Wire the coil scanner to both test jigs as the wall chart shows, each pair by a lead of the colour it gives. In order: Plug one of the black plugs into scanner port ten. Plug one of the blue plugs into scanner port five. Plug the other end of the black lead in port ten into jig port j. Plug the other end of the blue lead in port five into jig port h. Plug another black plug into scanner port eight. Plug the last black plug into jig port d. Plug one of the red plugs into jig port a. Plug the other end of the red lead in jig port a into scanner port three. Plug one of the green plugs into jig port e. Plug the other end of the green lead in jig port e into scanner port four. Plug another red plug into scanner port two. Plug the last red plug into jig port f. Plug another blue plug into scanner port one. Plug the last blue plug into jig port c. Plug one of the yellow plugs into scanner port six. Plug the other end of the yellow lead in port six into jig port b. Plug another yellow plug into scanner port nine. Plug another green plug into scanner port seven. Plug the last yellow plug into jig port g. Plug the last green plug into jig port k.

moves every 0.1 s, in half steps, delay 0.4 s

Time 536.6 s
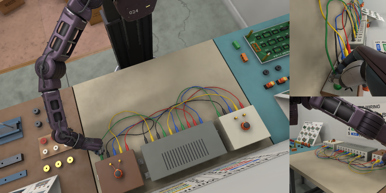C569 R438731271520580443595500532000t516533605i515544606m506538553r492536547l482535543e402666344

R504496494
R503496496
R502496499
R503496501
hold
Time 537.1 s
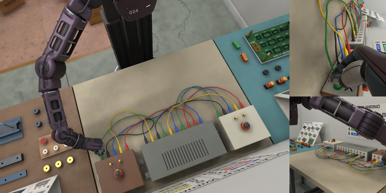C569 R438731271519580443595500532000t516533605i515544606m506538553r491536547l482535543e402666344

R502496499
hold
hold
R502496499
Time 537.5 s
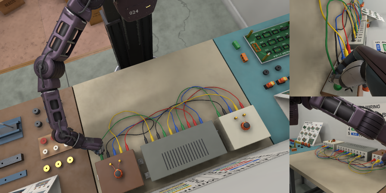C569 R438731272519579442595500532000t515533605i515544606m506538553r491536547l482535543e401665345

R501496502
R502496504
R500496504
hold
R501496506
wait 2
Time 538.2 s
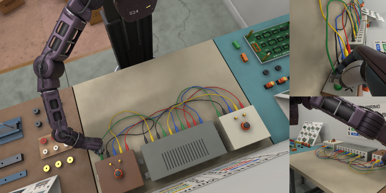C569 R438731272519579442595500532000t514533605i514544606m506538553r491536547l482535543e400665345

hold
hold
Rt501510496i501490496m500500501l500500501
R500496504t500503498i500498499m500499504r500500501l501499503
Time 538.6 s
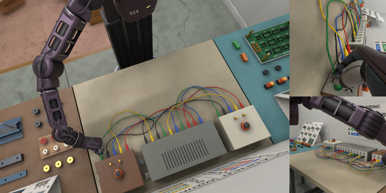C569 R437731272519579442595500531000t513533605i514544606m506538553r491536547l482535543e400665346

Rt500495499i499506500m500499507r500498506l501498506
Rt500492500i499509500m500501506r500498507l500499504
Rt500492500i499509500m500500503
Rm500500502r500500504l500500501
Rt500498500i500502500m500500502r500500502l500500501
hold
Rm500500502l500500501
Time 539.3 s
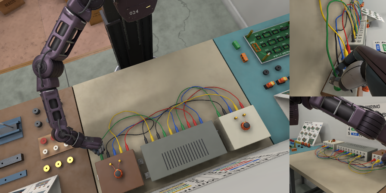C569 R437731272520579442595500531001t513530604i513549605m506537559r491534552l482533547e400665346

hold
Rl501500501
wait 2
R502492504
R502484508
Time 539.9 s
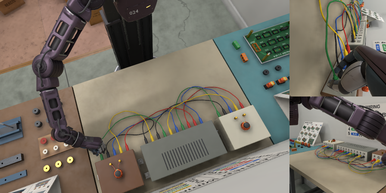C569 R437731273519579442595500531008t513524605i513554605m506537562r491534556l482533549e400665346

R498476514
R494468520
R490460527
R489456534
R487454539
R489456538
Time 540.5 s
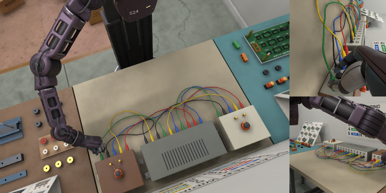C569 R437729274519579442595500531008t513524605i513554605m506537562r491534556l482533550e397663347

R495470527
hold
hold
hold
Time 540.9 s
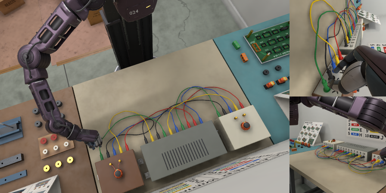C569 R435721279519579442595500531008t513524605i513554605m506537562r491534556l482533550e389655352

hold
R499492507t500489500i500512500
R499486516t500477500i500524500
R495476527t500467499i500533499
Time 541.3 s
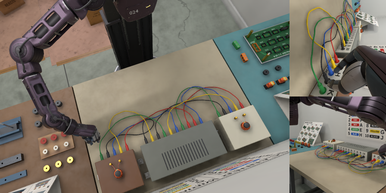C569 R434717283519579442595500531008t513524605i513554605m506537562r491534556l482533550e386651354

R493470537i500525498
R489460547
R487452557t500495499
R484448560
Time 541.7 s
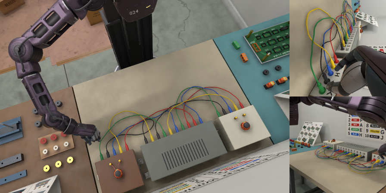C569 R434716284519579442595500531022t513516605i513564606m506537562r491534556l482533550e385650355

R486448560
R486450560
R488450559
R488454554
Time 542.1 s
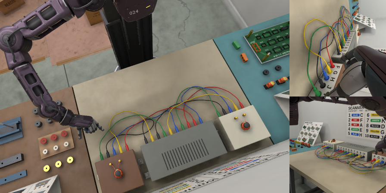C569 R431709292519579442595500531060t513490604i513589604m506537562r491534556l482533550e379639359

R490458549
R492464539
R495472531
R496480524
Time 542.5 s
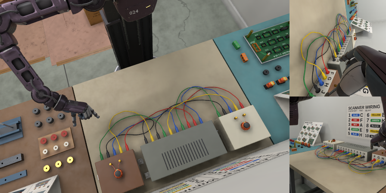C569 R428699303519579442595500531060t513490603i513589604m506537562r491534556l482533550e377621365

R497486517
R500492509
R502496504
hold
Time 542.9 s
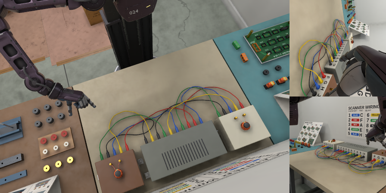C569 R426692312519579442595500531060t513490603i513589604m506537562r491534556l482533550e376611371

hold
hold
hold
hold
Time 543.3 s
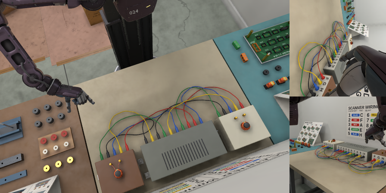C569 R425690314519579442595500531060t513490603i513589604m506537562r491534556l482533550e376609373

hold
hold
hold
hold
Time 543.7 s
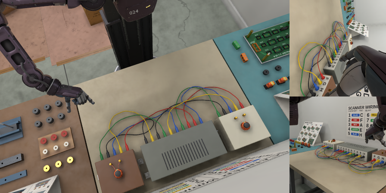C569 R425690314519579442595500531060t513490603i513589604m506537562r491534556l482533550e376609373

hold
hold
hold
hold
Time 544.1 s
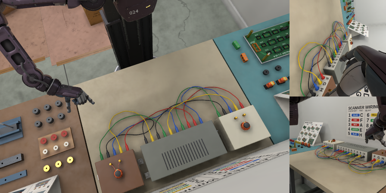C569 R425690314519579442595500531060t513490603i513589604m506537562r491534556l482533550e376609373

done
